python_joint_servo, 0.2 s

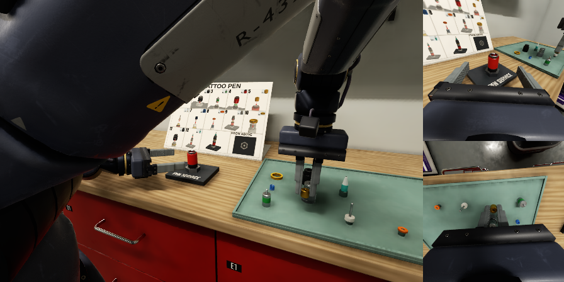R joints 59 35 50 94 -51 66 8, 443 -413 70, -1 1 -100, 0 100 1, 15. L joints 3 66 15 120 150 68 -31, 502 -62 65, 73 -68 -9, -68 -73 0, 110. Torso joints 530. Base. Camera 16 -403 288, 87 40 -29, 41 -91 -3
right.servo_j([1.034, 0.618, 0.877, 1.645, -0.895, 1.151, 0.140])
right.gripper.move(0.015)
left.servo_j([0.050, 1.152, 0.269, 2.086, 2.612, 1.179, -0.540])
left.gripper.move(0.110)
torso.move(0.530)
base.move(0.000, 0.000, 0.000)

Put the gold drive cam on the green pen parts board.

right.servo_j([1.038, 0.652, 0.840, 1.660, -0.933, 1.098, 0.147])
right.gripper.move(0.010)
